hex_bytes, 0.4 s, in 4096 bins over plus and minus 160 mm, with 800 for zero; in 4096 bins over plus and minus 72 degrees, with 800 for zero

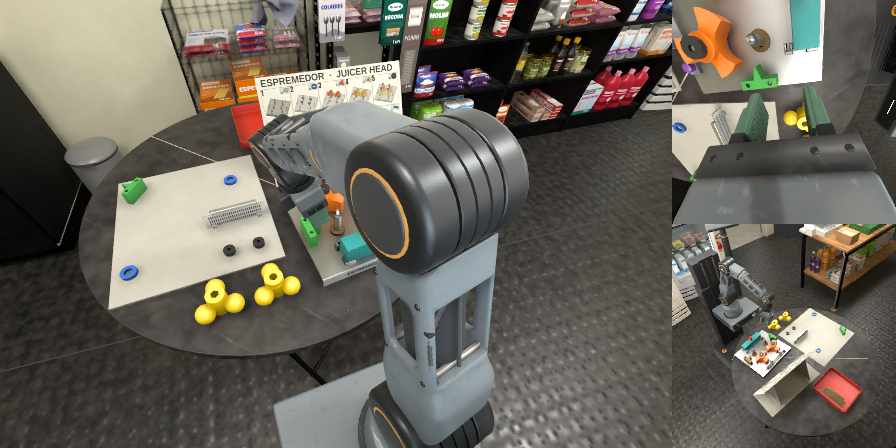R -44 485 461, 25 96 13, 47 0 -89, 46. Base. Head -20 49. Camera 665, 0 75 66, 100 0 0

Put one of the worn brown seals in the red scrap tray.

BAE73493D8158F67BE83D800800800800800
